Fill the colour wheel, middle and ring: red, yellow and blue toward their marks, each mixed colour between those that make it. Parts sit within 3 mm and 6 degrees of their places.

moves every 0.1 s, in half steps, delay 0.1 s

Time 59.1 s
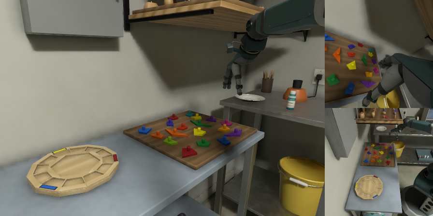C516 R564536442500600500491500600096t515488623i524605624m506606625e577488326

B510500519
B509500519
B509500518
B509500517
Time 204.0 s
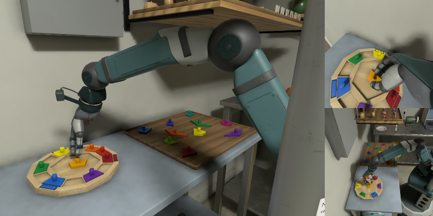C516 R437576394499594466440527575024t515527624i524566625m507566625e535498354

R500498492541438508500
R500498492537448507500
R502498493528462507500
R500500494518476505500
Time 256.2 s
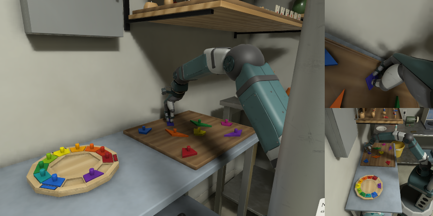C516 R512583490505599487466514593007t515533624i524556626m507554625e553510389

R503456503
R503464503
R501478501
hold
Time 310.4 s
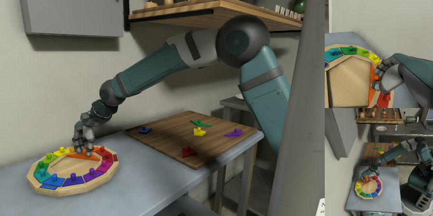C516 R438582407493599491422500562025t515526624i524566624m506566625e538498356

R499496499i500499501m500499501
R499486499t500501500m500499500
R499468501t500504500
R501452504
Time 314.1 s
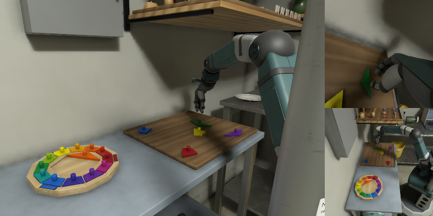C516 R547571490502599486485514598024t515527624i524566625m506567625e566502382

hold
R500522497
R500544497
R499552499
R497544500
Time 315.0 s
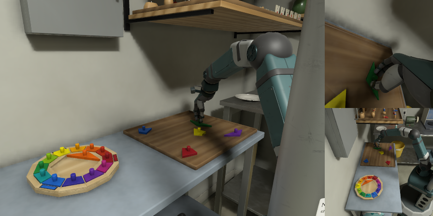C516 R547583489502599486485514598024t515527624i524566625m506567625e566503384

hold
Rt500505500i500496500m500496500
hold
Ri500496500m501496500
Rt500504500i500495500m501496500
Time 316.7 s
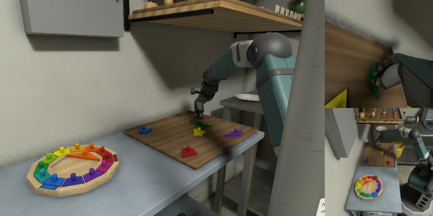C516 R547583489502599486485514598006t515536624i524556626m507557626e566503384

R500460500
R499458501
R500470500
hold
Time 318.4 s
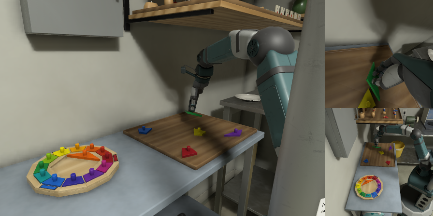C516 R531567477473592471524536590006t515536624i524556626m507557626e562500379

R426502438467570512500
R426502441467570506500
R432508448472564502500
R441516454476554498500
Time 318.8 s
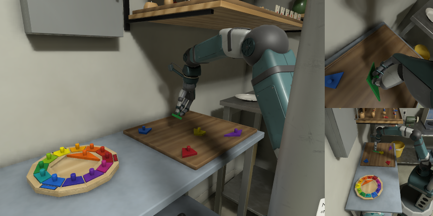C516 R516567464451582470558556559006t515536624i524556626m507557626e557500377

R457528466483538497500
R471536478489524497500
R486536491
R496526498
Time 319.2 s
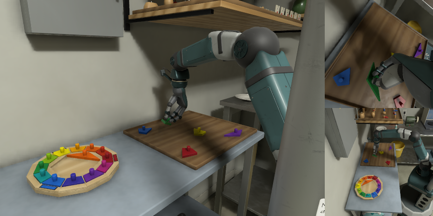C516 R507573458445580475571560536006t515536624i524556626m507557626e553501378

R501520501500500500500
R500518500
R493520496500498500500
R485522490500496500500
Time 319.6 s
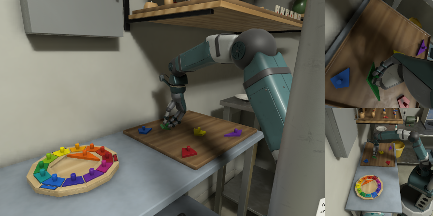C516 R507578458445580475571560536006t515536624i524556626m507557626e553502378

R482524489500496500500
R482524492500496500500
R485526492500496500500
R486524494
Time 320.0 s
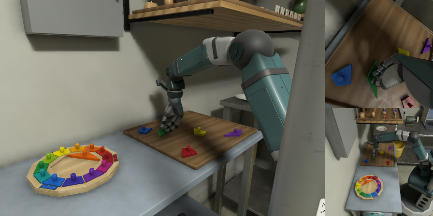C516 R504582457446580473570560538007t515534625i524555626m507557626e552502379

R492516497
Ri499500500m500498499
hold
hold
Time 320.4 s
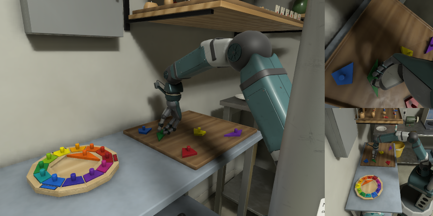C516 R502584456446580473570560539008t517531625i524553625m506555624e551503379

R497502497t499505499i500501500
R497496497t501500500i501500500m500500501
R497494497t500498500i500502500m500502500
R499490499t500495500i500504500m500504500
R499482499500498500500t499492499i501512500m500510499
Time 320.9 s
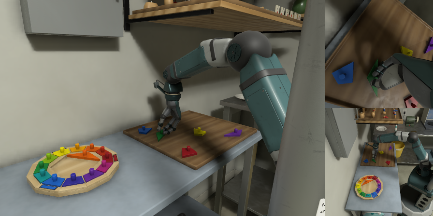C516 R502583456446580473570560539011t517530626i524555625m506556625e551503379

R500474500501496501500t499496499i500511500m500509500
R501472499506486503500t499500499
R501476499510472505500m500502501
R499484499518454505500t499502500
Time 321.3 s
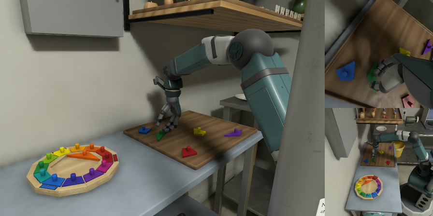C516 R502579455447580471566560545026t516525625i524566625m506566625e552501376

R496492501527438505500
R494496500532426503500
R493498498535420500500t500501500
R493498498537420496500
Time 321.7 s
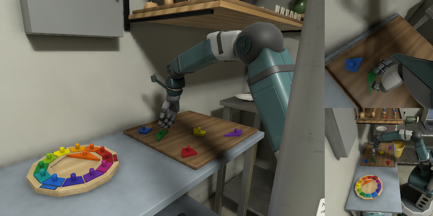C516 R502577455458584466542552575025t515527625i524566625m506566625e554498373

R493498496541420492500
R492498494543420487500
R490496493544422486500
R492498494542432483500
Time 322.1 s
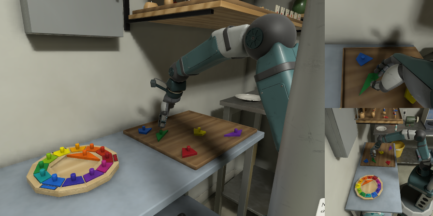C516 R501577455484596476487523597024t515527625i524566625m506566625e557494365

R493500493537442484500
R495500494529458487500
R497500497519474491500
R499500499510488496500
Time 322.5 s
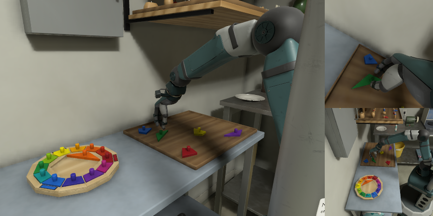C516 R500577455500600496453503588024t515527625i524566625m506566625e558493361

hold
R500500500500500500500
hold
R500504500
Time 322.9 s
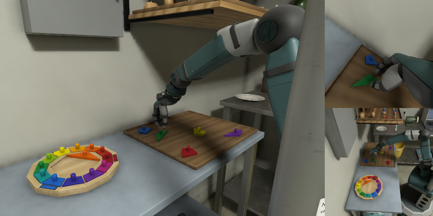C516 R501577455501600499450501587024t515527625i524566625m506566625e559492360

R499516499
R497530497
R499532499
R500528500
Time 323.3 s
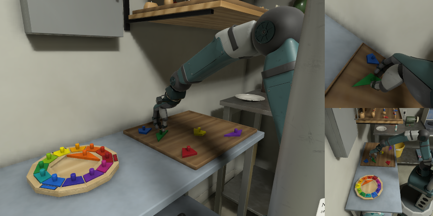C516 R500582454501600499450502587024t515527625i524566625m506566625e558493362

hold
R500506500
hold
Rt500506500i500497501m500495500
hold
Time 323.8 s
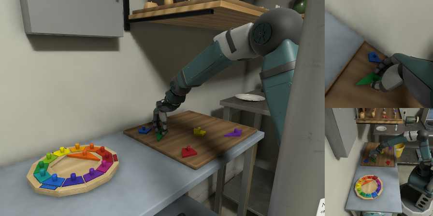C516 R500584454501600499450501587022t515528625i524566625m506565625e557493363

Rt500505500i500496500m500495500
Rt500505500i500494500m500495500
R501500501t500505500i500494500m500495500
Rt500505500i500494500m500495500
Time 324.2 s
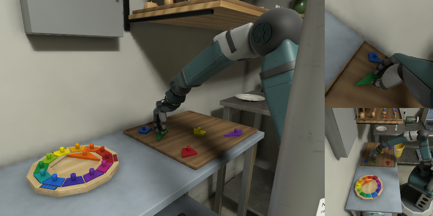C516 R500584454501600499450501587009t515535625i524560626m506558626e557493363

Rt500500499i500493500m500499500
Ri500494499
Rt500505499i499498499m500497499
Rt500508499m500496499
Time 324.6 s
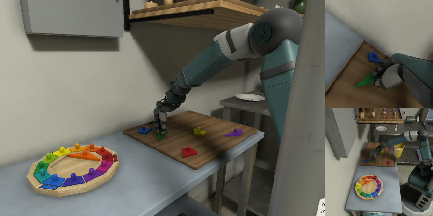C516 R500584455501600499450501587007t515534624i524554626m506557626e557493363

Rm500497499
hold
R500496500i500498499
R500488500
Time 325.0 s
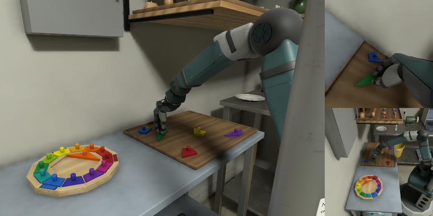C516 R500584455501600499450501587006t515536625i524557626m507557626e557493363

R501476499
R501464499
R501458499
R499458499
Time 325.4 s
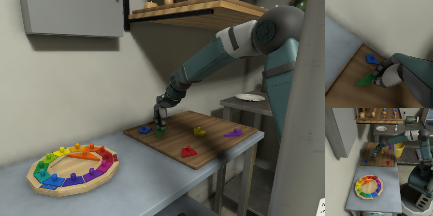C516 R500577454501600499450501587006t515537625i524556625m507557626e559492360

R499470499
R500484500
hold
hold
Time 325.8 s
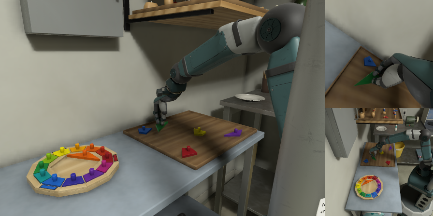C516 R500573454501600499450501587006t515537625i524556625m507557626e559492359

hold
R493498496500498500500
R482498487500496500500
R460496469500490500500
R438496451500484500500
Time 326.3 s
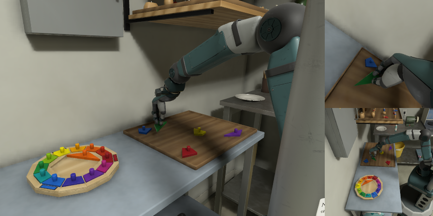C516 R497573451501600499447501585006t515537625i524556625m507557626e559492358

R415500432500478500500
R398506417500474500500
R391506407500472503500
R390500400500472503500
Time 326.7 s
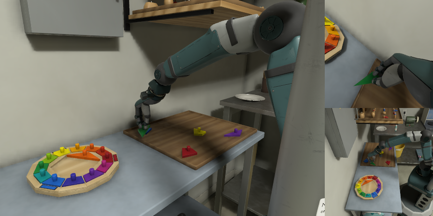C516 R478573436501600499434501575006t515537625i524556625m507557626e555492355

R392496399500472503500
R390494400500472503500t501505499m499496498
R389496404500474503500
R389498407500474503500
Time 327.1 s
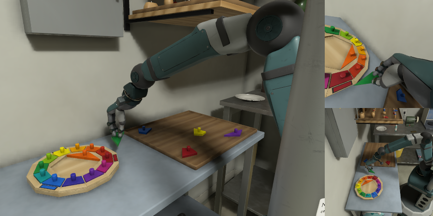C516 R457572418500600500420500561005t516536625i524556625m506557626e550492353

R387500411499474501500
R388500413500476503500
R394502413500478503500
R408506419500480503500
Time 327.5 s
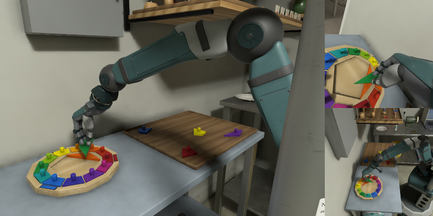C516 R436573401499600500411499546005t516537625i524556625m506557626e539496352

R430516437500484503500
R451524456500490503500
R473522476
R489516488
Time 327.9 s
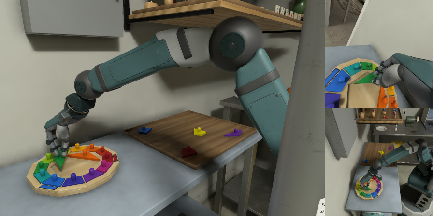C516 R425576392499600500408499539005t516537625i524556625m506557626e533499352

R499508496500500500500
hold
hold
hold
R500506497504492499500t499505498
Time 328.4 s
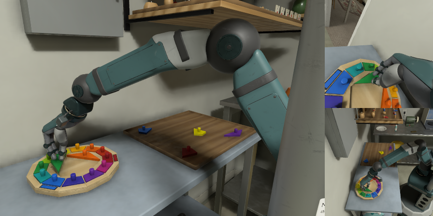C516 R425578391499600500408499539005t516537625i524556625m506557626e532500352

R499514496509486497500
R500518494507488496500
R500516497
R497512497
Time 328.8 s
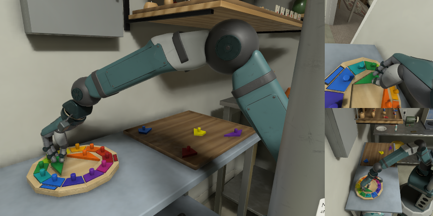C516 R425580390500600504405499532005t515536625i524556625m506557626e531500352

R496508498
R493502498
R493500498
R496502498
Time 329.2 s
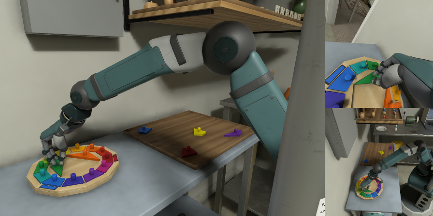C516 R424582390500600504405499532005t515536625i524556625m506557626e530501352

R500504500501500501500
R501506499
R501506499
R501506499
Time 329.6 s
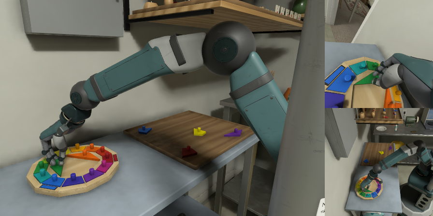C516 R424582390500600504405498532005t515536625i524555625m506556625e530501352

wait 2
Rt500503499i499500500m500499499
Rt500499500i500499500m500499500
R499502499t500498500i500502500m500502500
Rt500496500i500504500m500504500
Rt500493500i500508500m500507500
R501502499m500506500
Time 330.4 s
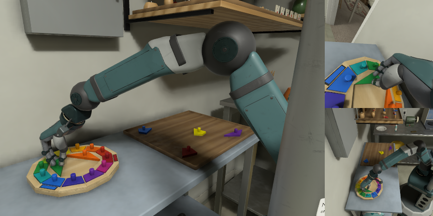C516 R423582390500600504405498532010t515534625i524558625m506560625e530501352

Rt501494500m501503500
Rt500499500
R500498500t500501500
R499496501t500502500i500502501
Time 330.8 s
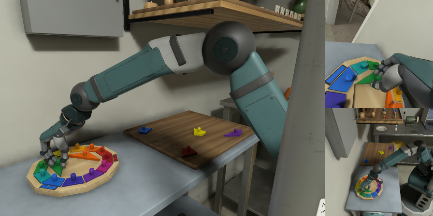C516 R424583390500600504405499532021t515528625i524563625m506564625e530501352

R499484501
R501466501i500501500
R503450506t500498500i500502500m500502500
R504442513500502500500
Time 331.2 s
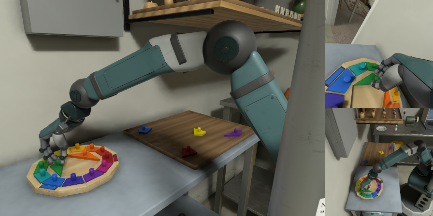C516 R424578390500600504405498532020t515530625i524565626m507564625e532500352

R502452514
R501476507500502500500
R500494503
hold
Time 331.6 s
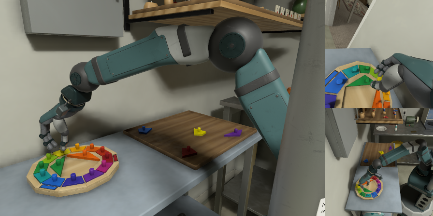C516 R424570392500600504406499533024t515528625i524566626m507566625e533499352

hold
R514500506500502500500
R533502515499504499500
R563500529499510499500
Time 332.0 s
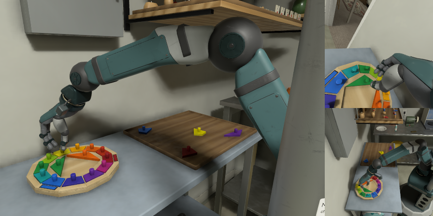C516 R426570393500600504406499534024t515528625i524566626m507566625e535498352

R588500541499514499500
R617498555497520497500
R636496564499524496500
R643498569497526494500
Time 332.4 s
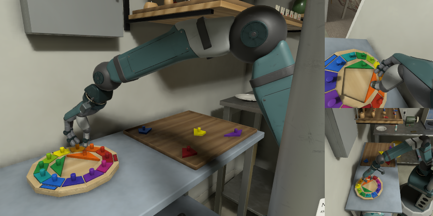C516 R445570402501600503411500545024t515528625i524566626m507566625e548492350

R641500569497528494500
R641504569496530496500
R642504567497532497500
R643502566497534497500
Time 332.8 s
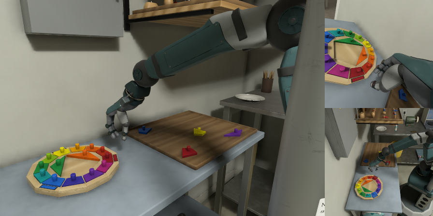C516 R473571414504600500421503562024t515528625i524566626m507566625e562489345

R648500567496536496500
R648500567496536496500
R648500567496538496500
R649496566496540496500
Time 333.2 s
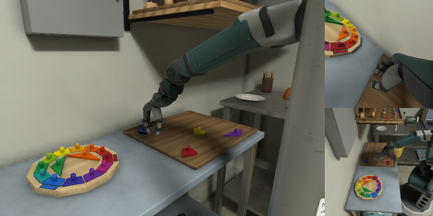C516 R501571426504600496439506579024t515528625i524566626m507566625e569488340

R650492568497540497500
R652492566497540497500
R653496568496540498500
R650498568496540498500
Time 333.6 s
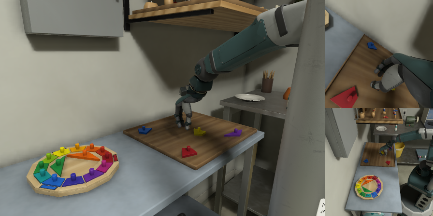C516 R529570438504600492463509593024t515528625i524566626m507566625e572487339

R650500568496540498500
R652500563496538498500
R651498559497538500500
R640500556497532500500
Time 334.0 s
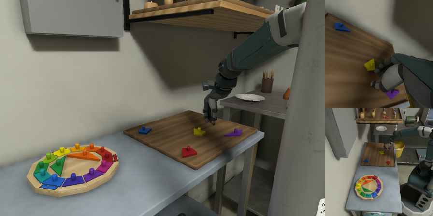C516 R557570450501599488490512599024t515528625i524566626m507566625e572488346

R624502554499528499500
R595506543499520499500
R564506528499512499500
R536504513
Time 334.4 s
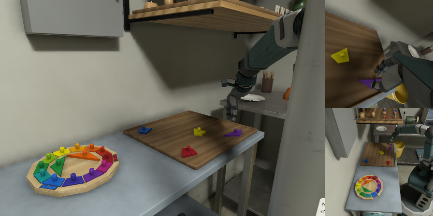C516 R577571460498599486508514599024t515528625i524566626m507566625e574489354

hold
hold
hold
hold
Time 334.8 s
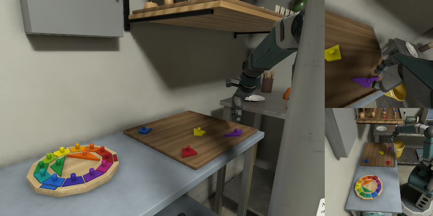C516 R580571461499599486509514599024t515528625i524566626m507566625e575490355

hold
R501522501
R503544503
R503556500
R501548499
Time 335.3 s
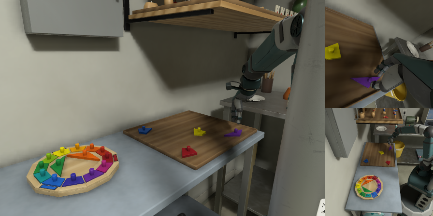C516 R581577461499599486509514599024t515528625i524566626m507566625e575490357

R500538497
R501528499
R501518499
hold
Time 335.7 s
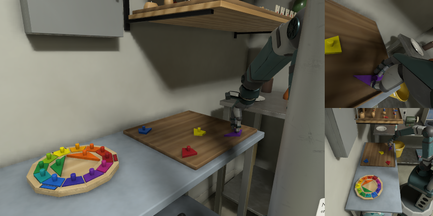C516 R581584461499599486509514599024t515528625i524566626m507566625e575491359

hold
Rt500506500i500494500m500496501
hold
R499502499t500506499i500493499m500495500
Rt500505500i500493500m500494500
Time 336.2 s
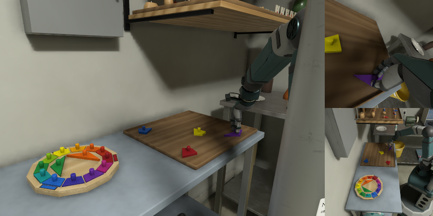C516 R581584461499599486509514599015t515532625i524561626m507562626e575491359

Rt500502500i500494500m500495500
R500502500t500499500i500499500m500495500
Rm500495500
R500500500m500495500
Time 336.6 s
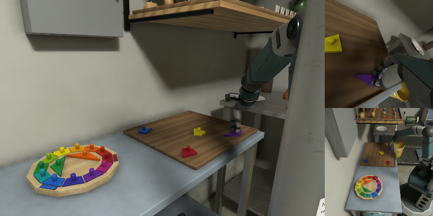C516 R581584460499599486509514599009t515533625i524557626m507555625e575491359

R499498499t501504499i500497499m500500499
R499492499t501507498i499496499m500501499
R499484499t500506499m500501499
R501472499t500504499
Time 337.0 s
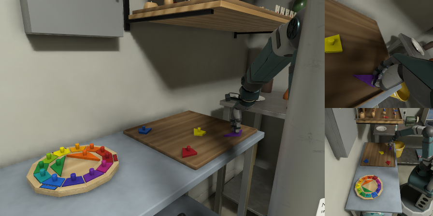C516 R581583460499599486509514599006t515534624i524557626m507554625e575491359

R503462500i499496499m500499500
R503458500
R500462500
R500476500500502500500
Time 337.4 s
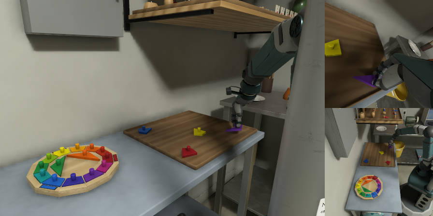C516 R581577460499599486509514599006t515535624i524557626m507554625e575490356

hold
R500498500500500500500
hold
R500498500
R501490499
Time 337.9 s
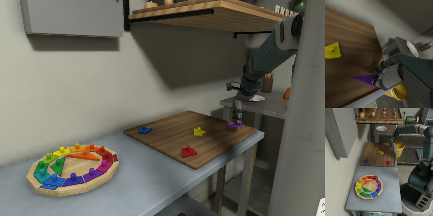C516 R581574460499599486509514599006t515534624i524557626m507554625e575490355

R501478499
R494466497500502503500
R483464494498506504500
R458474484497512511500
